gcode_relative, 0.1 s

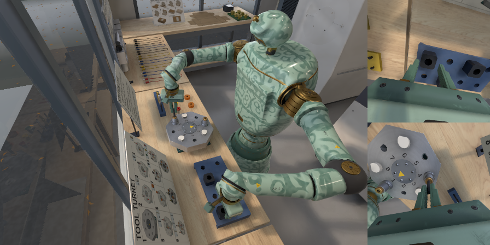R 538 -69 973, 0 0 -100, 94 -35 -1, 9. L 478 447 902, 0 0 -100, -1 -100 0, 48. Base. Camera 674 628 1621, -18 -66 -73, -96 29 -3

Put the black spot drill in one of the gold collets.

T1 G91 G1 X0.0 Y0.0 Z0.0 A0.0 B0.0 C0.0 S0.0
